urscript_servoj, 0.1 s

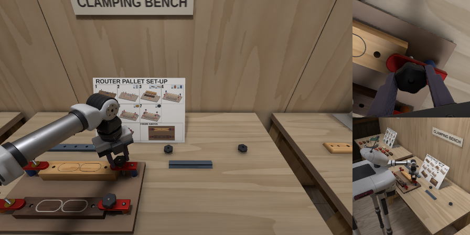R joints -84 103 87 113 77 87 -65, 644 198 106, 0 0 -100, 58 -81 1, 40. Torso joints 554. Base. Head 0 37. Camera 257 0 580, 80 0 -60, 0 -100 0
servoj([-1.4650, 1.7963, 1.5203, 1.9757, 1.3435, 1.5223, -1.1359])
rq_move(162)
set_torso([0.554])
set_base([0.000, 0.000, 0.0000])
set_head([-0.0004, 0.6397])

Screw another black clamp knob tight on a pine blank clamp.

servoj([-1.4602, 1.7488, 1.4905, 1.9786, 1.3812, 1.5706, -0.6738])
rq_move(186)
set_head([-0.0016, 0.6396])
